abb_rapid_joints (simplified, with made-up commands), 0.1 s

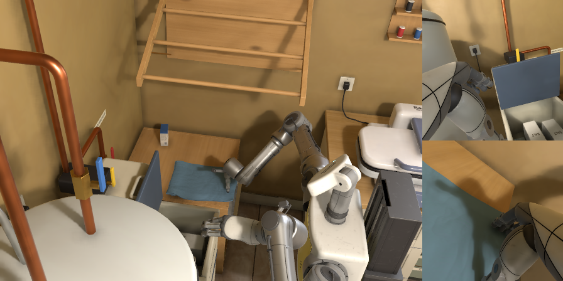R joints 28 89 -69 118 40 -82 146, 447 -598 18, 4 -2 -100, 0 -100 2, 103, tips 9 -6 133, 25 112 135, 6 113 136, -12 113 131. L joints 110 96 -48 134 -83 76 -92, 388 167 555, 34 -40 -85, -94 -12 -32, 104, tips 9 10 133, 25 -112 135, 6 -113 135, -11 -113 131. Torso joints 447. Camera 329 1039 1595, 10 -77 -63, -99 -16 4
T_ROB_R: MoveAbsJ [28.2,88.6,-68.7,117.9,39.6,-81.8,145.8], v10, fine, tool0;
T_ROB_R: g_MoveTo 102.7;
T_ROB_R: Set_thumb [9.3,-6.5,133.3];
T_ROB_R: Set_index [25.4,112.1,135.0];
T_ROB_R: Set_middle [6.4,112.7,135.6];
T_ROB_R: Set_ring [-11.6,113.2,131.0];
T_ROB_L: MoveAbsJ [110.3,96.0,-47.6,134.4,-82.9,76.5,-92.2], v10, fine, tool0;
T_ROB_L: g_MoveTo 103.7;
T_ROB_L: Set_thumb [8.8,9.9,133.1];
T_ROB_L: Set_index [24.9,-112.5,134.8];
T_ROB_L: Set_middle [6.5,-112.6,135.3];
T_ROB_L: Set_ring [-11.4,-113.3,131.3];
Set_torso [447.1];

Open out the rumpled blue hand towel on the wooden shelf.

T_ROB_R: MoveAbsJ [28.1,88.5,-68.8,117.8,39.7,-81.7,145.9], v20, fine, tool0;
T_ROB_R: g_MoveTo 101.4;
T_ROB_R: Set_thumb [9.0,-6.5,132.7];
T_ROB_R: Set_index [25.3,111.5,135.7];
T_ROB_R: Set_middle [5.5,112.4,135.3];
T_ROB_L: MoveAbsJ [110.3,95.9,-47.6,134.4,-82.9,76.5,-92.2], v10, fine, tool0;
